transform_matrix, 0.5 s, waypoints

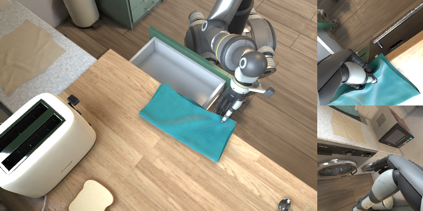R 550 23 1115, 1 0 -100, 100 0 1, 81, tips 13 -10 103, 18 89 104, 3 89 105, -11 90 102, -24 88 86. L 267 676 942, 58 67 -45, 26 37 89, 0, tips 12 -36 105, 19 -43 106, 3 -42 106, -11 -38 102, -23 -40 91. Camera 481 965 1696, -1 -43 -90, -99 9 -4
right matrix: 0.001 1.000 0.005 0.550 1.000 -0.001 0.001 0.023 0.001 0.005 -1.000 1.115; gripper: 0.081; thumb: 0.013 -0.010 0.103; index: 0.018 0.089 0.104; middle: 0.003 0.089 0.105; ring: -0.011 0.090 0.102; little: -0.024 0.088 0.086
left matrix: -0.769 0.262 0.584 0.267 0.638 0.370 0.675 0.676 -0.040 0.891 -0.452 0.942; gripper: 0.000; thumb: 0.012 -0.036 0.105; index: 0.019 -0.043 0.106; middle: 0.003 -0.042 0.106; ring: -0.011 -0.038 0.102; little: -0.023 -0.040 0.091

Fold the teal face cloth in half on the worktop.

left matrix: -0.769 0.266 0.581 0.265 0.639 0.363 0.678 0.675 -0.031 0.893 -0.449 0.935; thumb: 0.020 -0.083 0.072; index: 0.014 -0.015 0.089; middle: 0.005 -0.027 0.097; ring: -0.010 -0.039 0.102
